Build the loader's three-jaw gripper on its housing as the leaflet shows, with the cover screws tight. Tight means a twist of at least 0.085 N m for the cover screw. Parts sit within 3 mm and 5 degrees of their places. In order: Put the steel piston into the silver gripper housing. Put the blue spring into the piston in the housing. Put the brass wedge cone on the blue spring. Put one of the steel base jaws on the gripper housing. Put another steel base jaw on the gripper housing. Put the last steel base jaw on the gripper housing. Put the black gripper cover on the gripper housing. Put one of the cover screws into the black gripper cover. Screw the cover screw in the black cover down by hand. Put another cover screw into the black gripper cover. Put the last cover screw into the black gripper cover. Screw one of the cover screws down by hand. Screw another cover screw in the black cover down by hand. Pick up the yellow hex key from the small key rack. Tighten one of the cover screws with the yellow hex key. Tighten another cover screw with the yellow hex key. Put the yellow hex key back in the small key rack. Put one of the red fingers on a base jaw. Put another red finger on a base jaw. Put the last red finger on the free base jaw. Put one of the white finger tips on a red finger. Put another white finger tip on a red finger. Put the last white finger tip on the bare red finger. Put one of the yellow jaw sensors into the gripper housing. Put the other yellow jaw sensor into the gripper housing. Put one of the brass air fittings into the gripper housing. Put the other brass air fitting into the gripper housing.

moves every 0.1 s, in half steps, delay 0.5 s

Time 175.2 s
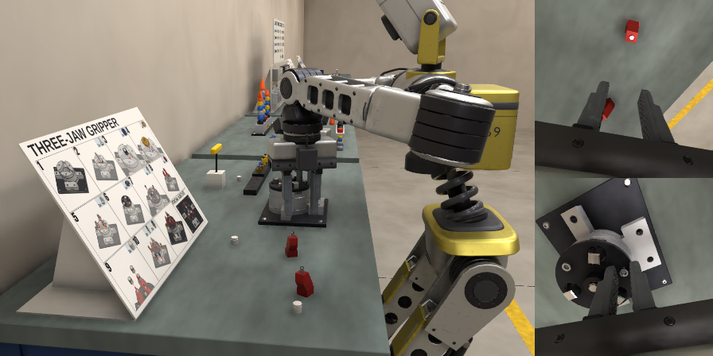C515 R522582536500600500595500469016e525536607 L514574458500600500599500516036e554526398

hold
hold
R500500500500500500484
hold
hold
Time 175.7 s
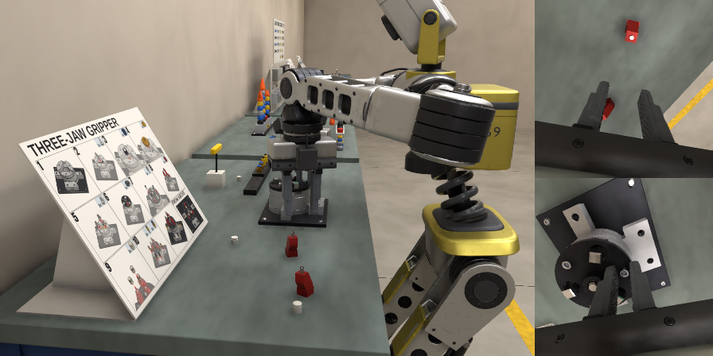C515 R522583536500600500595500470016e525536607 L514574458500600500599500516036e554526398

hold
hold
hold
hold
R500502500
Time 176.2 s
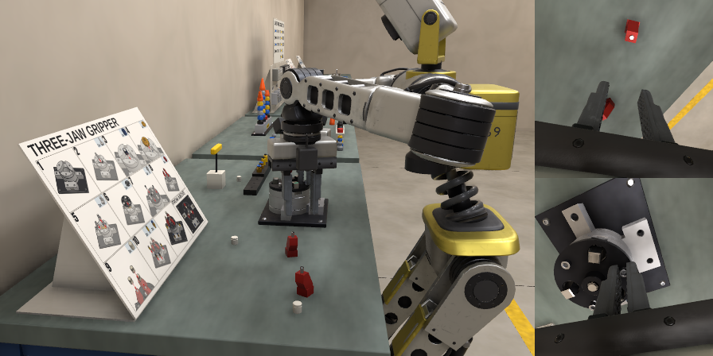C515 R522583536500600500595500470008e525536607 L514574458500600500599500516036e554526398

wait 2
R500502500500522500500
R500502500500548500500
R500502500500574500500
R500502500500596500500
R500502500500606500500
R500502500500606500500
R500502500500606500500
R500502500500608500500e500494502
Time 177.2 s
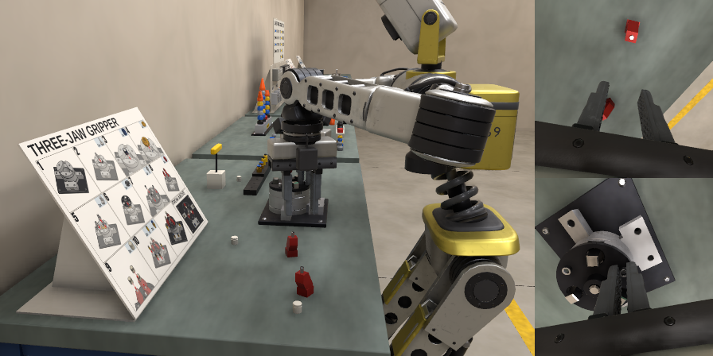C515 R522583536500600500589500454008e525536607 L514574458500600500599500516036e554526398

R500502498500608500500
R500502498500608500500
R500502498498608500500
R500502498498608500500
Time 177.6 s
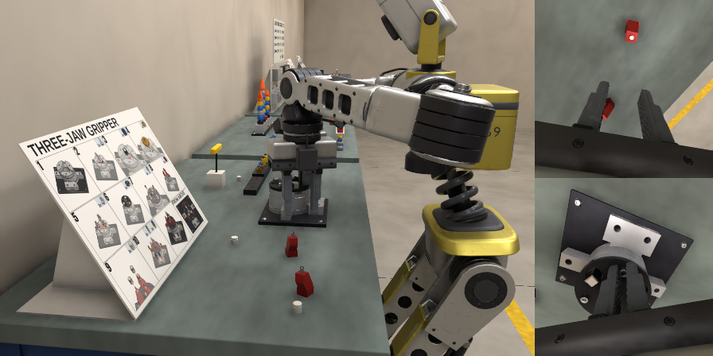C515 R522583536500600500534500406008e525536607 L514574458500600500599500516036e554526398

R500502498500606500500
R500502498500606500500
R500500498500608500500
R500500498498608502500
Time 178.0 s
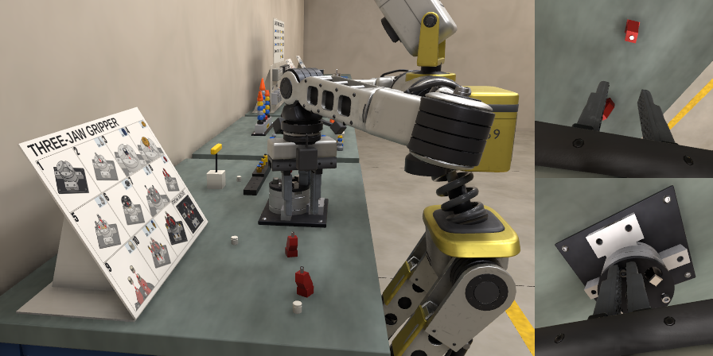C515 R522583536500600501447501415008e525535607 L514574458500600500599500516036e554527398

R500500498500606502500
R500500498500606500500
R498500498500608500500
R498500498500608500500
